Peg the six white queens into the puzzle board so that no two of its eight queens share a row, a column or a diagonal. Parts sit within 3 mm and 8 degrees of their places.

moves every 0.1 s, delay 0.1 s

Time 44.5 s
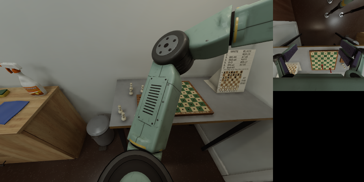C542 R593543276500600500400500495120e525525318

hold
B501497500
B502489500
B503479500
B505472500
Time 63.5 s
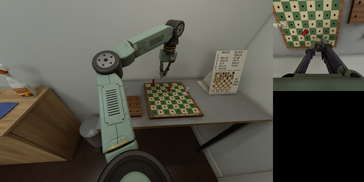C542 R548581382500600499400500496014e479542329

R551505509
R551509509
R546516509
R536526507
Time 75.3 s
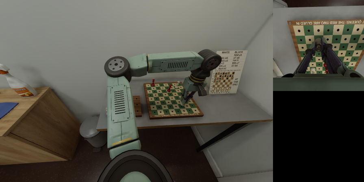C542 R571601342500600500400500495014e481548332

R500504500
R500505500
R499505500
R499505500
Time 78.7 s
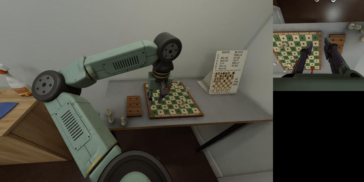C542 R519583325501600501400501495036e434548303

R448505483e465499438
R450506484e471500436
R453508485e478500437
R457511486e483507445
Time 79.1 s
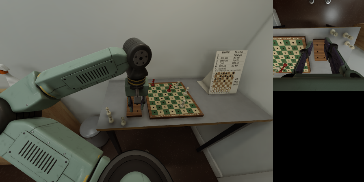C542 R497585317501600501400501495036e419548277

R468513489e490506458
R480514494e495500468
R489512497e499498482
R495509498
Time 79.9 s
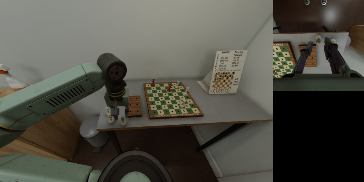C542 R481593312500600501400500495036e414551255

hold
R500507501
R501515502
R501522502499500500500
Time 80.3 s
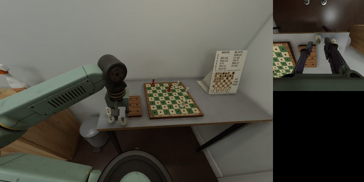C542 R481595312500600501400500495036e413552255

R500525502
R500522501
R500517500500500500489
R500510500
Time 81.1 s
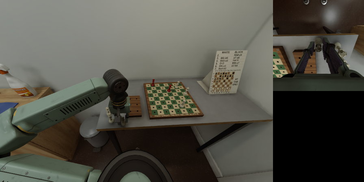C542 R481607313500600499400500495025e412558256

hold
hold
hold
hold
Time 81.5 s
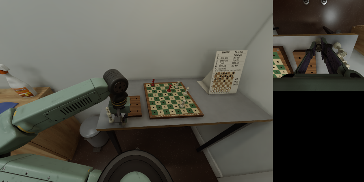C542 R481607313500600499400500495014e412558256

R500500500500500500495
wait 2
R501491500
R502481501e503487500
R509470505
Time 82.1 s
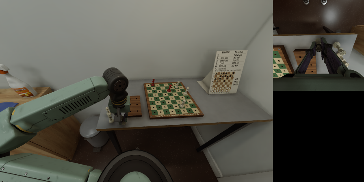C542 R482603313500600500400500495014e413555257

R519464510500500500500
R532467516
R541474521e524466544
R547484524e526478553
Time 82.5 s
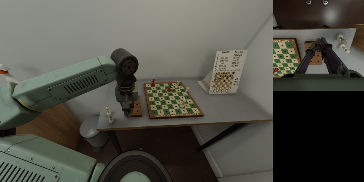C542 R494589320499600499400499495014e420542271

R549492525e528491559
R549498525e530501560
R550501525e534504557
R552504526e539503552
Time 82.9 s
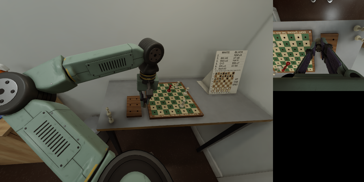C542 R515588331500600499400499495014e433540297

R551505526e541509550
R550507526e542510545
R550510525
R547513524
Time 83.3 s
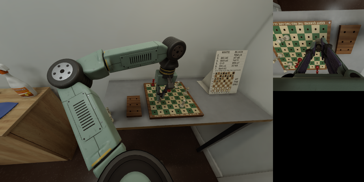C542 R534590341500600499400500495014e447542313

R542515521
R532517517502500499500
R521518511
R511516506
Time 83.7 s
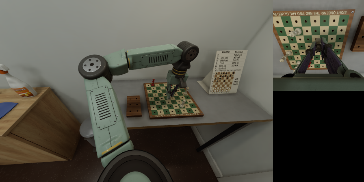C542 R550596349500600500400500495014e463544324

R503511502
R500507500
hold
R500502500
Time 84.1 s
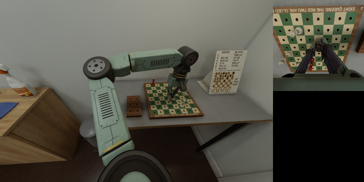C542 R552600350500600501400500495014e465546326

R500501500
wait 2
R500501500
R500503500
R500504500
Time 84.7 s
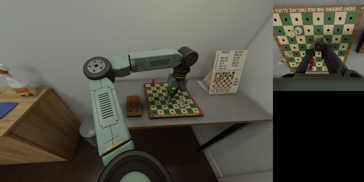C542 R552601350500600501400500495014e465546326

R500505500
R500505500
R500505499
R500505499
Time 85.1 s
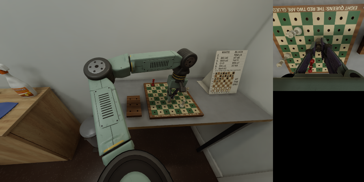C542 R552602350500600501400500495014e465547326

R500505500
R500505501
R500505500
R500503500
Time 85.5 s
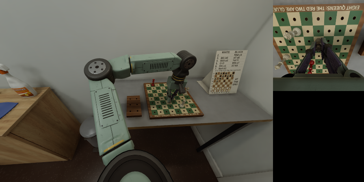C542 R552605350500600500400500495014e464548327

hold
hold
R500501500500500500522
R500500500
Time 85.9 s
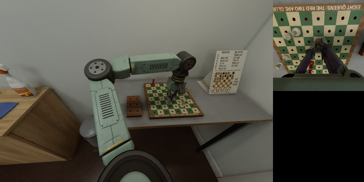C542 R552605350500600500400500495016e464548327

hold
hold
hold
hold
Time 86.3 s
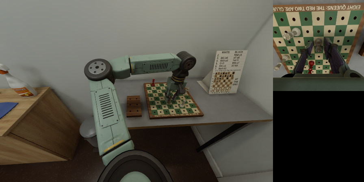C542 R552605350500600501400500495036e464548327

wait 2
R500492500
R499482500
R496469499
R491460496
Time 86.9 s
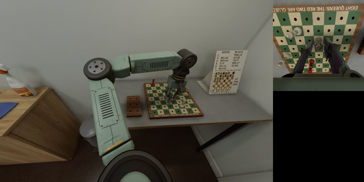C542 R552600350500600501400500495036e464545325

R480459492
R468464488
R458477485
R452488483
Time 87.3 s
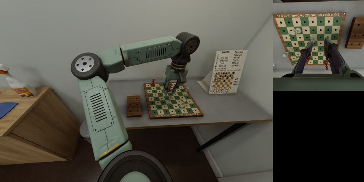C542 R544585347500600501400501495036e458540320

R449497481e457505470
R449501481e458508468
R450503481e461513468
R448504481e461517465
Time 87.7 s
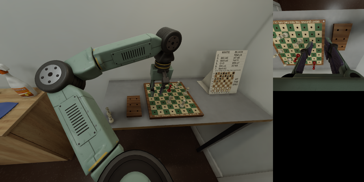C542 R520582337501600501400501495036e436544303

R447505480499501501500e463516460
R448504481e466505450
R449504481e470502445
R449504480e475499440
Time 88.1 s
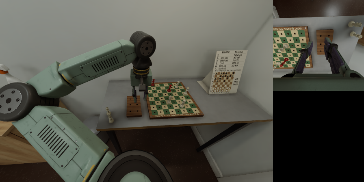C542 R498583329500600501400500496036e421548282

R448505480e480497435
R449506481e485500437
R452508482e491502443
R457511484e494504449
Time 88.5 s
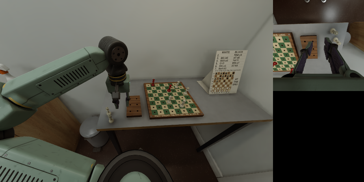C542 R476585320500600501400500496036e414549255

R467513488e496508464
R479514492499500500500e497511480
R490512496
R496509499
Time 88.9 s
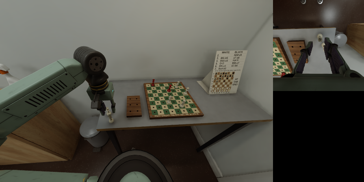C542 R465590316501600500400501496036e413552244

R499506500
R500503500
hold
hold
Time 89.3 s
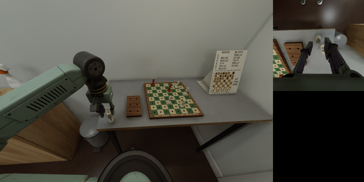C542 R463593315500600500400500496036e413554243

R500507501
R501515502500499501500
R501522502
R501525501
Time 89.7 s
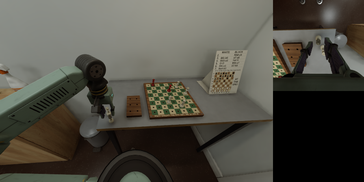C542 R464598316499600500400499495036e412556244

R500523500
R500517500500500500489
R500509500
R500504500
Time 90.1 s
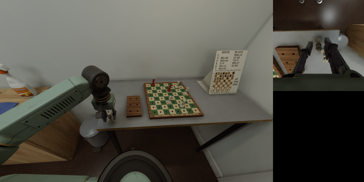C542 R464606316499600499400499495036e411560244

hold
hold
R500500500500500500484
hold
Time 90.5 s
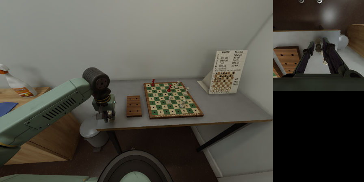C542 R464607316499600500400499495024e411560244

hold
hold
hold
hold
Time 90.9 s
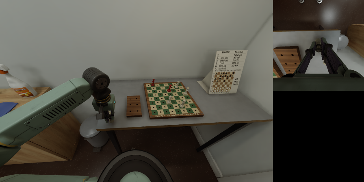C542 R464607316499600500400499495015e411560244

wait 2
R500492500
R500482500
R502468501e504481502
R504458502500500500500e505476503
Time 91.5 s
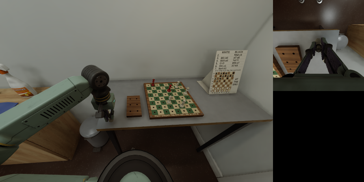C542 R464602316499600500400499495015e412556245

R508457505e507475510
R513462509e508475517
R521477515
R529494519
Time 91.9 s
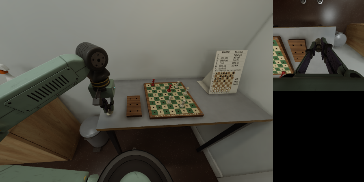C542 R467586318499600500400499495015e415548249

R538504525
R544507529501500499500e516483546
R545508530e516493551
R546508530e518503558
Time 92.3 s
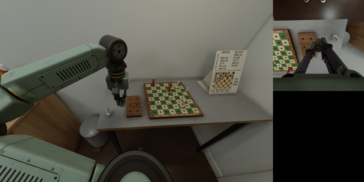C542 R485586330499600499400499495015e421540272

R546508530
R546508530e526505554
R546508529e528511553
R546509530
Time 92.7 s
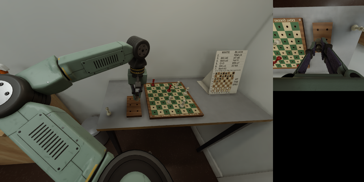C542 R504589343500600499400500495015e432542297

R543510529
R539512525
R527516518
R515519510
